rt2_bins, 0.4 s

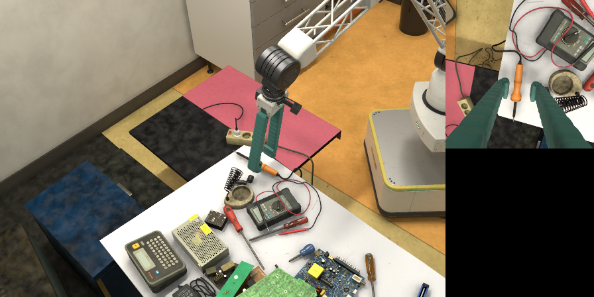R 852 529 75, 14 -11 -98, 62 78 0, 54. Camera 819 1597 1275, 10 -68 -73, -99 -4 -10

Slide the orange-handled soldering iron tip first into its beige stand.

0 132 120 107 128 128 130 182
